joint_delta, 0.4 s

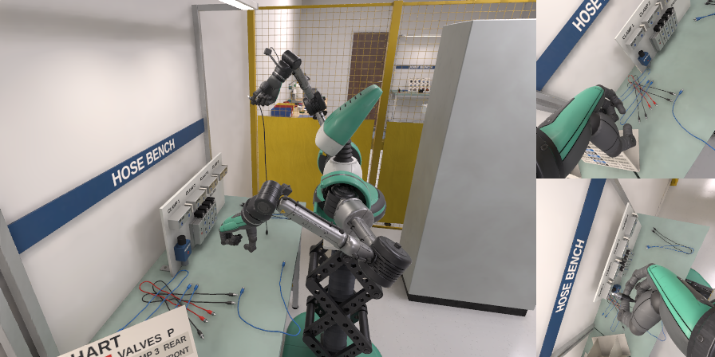R joints 151 34 -84 87 -68 101 -15, 388 -57 683, 57 69 -45, 24 -66 -71, 1, tips 17 35 106, 20 56 108, 7 45 62, -10 44 55, -22 43 50. L joints 102 115 -67 111 114 -87 -24, 290 483 380, 0 0 -100, -91 42 0, 10, tips 17 -29 107, 18 -65 108, 6 -44 74, -10 -40 66, -21 -39 60. Torso joints 337. Base. Camera 81 1137 886, 18 -90 -40, -98 -20 -1

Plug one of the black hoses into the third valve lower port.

R495508499515498494505499t502508496i501491494m500500501r500500501l501499501 L500500500500500500500499t500500499i500500500m500500500r499500500l500499500 B500500500
